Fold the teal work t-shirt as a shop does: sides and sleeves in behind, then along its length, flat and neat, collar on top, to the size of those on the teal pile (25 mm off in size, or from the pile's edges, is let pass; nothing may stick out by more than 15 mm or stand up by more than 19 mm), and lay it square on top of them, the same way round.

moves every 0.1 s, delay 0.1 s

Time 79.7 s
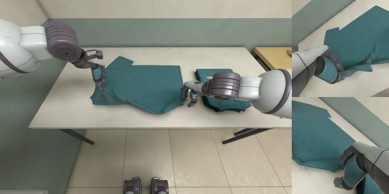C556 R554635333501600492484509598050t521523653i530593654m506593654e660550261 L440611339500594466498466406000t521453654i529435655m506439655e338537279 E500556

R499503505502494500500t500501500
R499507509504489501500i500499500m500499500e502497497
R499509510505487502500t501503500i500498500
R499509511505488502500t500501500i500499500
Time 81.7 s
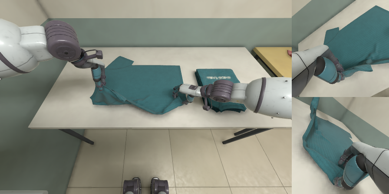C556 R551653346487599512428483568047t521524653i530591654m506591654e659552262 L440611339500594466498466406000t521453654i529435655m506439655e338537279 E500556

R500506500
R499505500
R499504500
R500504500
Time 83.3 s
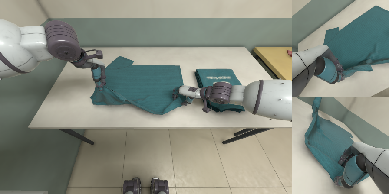C556 R551656345488598512428483567043t521528653i530591654m506591654e659553262 L440611339500594466498466406000t521453654i529435655m506439655e338537279 E500556

R504502492t502495500
R505502490
R505502489t501495500
R505502487500501500500t501495501
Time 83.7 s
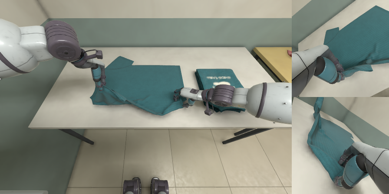C556 R553656341487598512428482567045t522526653i530591654m506591654e660553258 L440611339500594466498466406000t521453654i529435655m506439655e338537279 E500556

R505502486
R505502486
R505503486500501501500
R505503486
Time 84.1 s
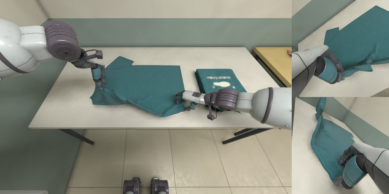C556 R555656335488598512429482568046t522525653i530591654m506591654e662553252 L440611339500594466498466406000t521453654i529435655m506439655e338537279 E500556

R505503487499502500500
R504503488
R503502488
R503502489t501495500
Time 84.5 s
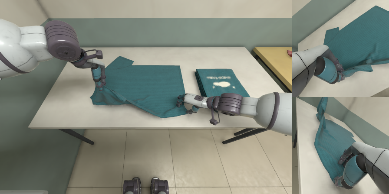C556 R556656330488599512430483569046t522525653i530591654m506591654e664553247 L440611339500594466498466406000t521453654i529435655m506439655e338537279 E500556

R502503490500501501500
R501503491
R501502491
R502502492500501500500t501497501
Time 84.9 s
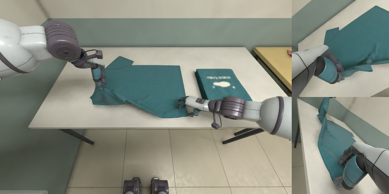C556 R556656326488599512430483570047t521524653i530591654m506591654e664553244 L440611339500594466498466406000t521453654i529435655m506439655e338537279 E500556

R502503493t501501500i500499500
R501502493t501505500i500496500m500498500
R501502493500501501500t501500500i500501500m500500501
Rt501498501i500501500m500501500
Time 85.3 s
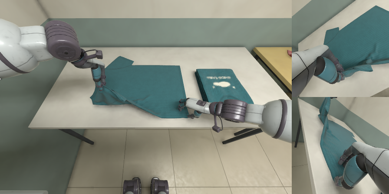C556 R557656323488599512431483570041t521528653i530589654m506590655e665553241 L440611339500594466498466406000t521453654i529435655m506439655e338537279 E500556

Rt500496501i500502500m500501500
Rt500495501
hold
Rt501495501
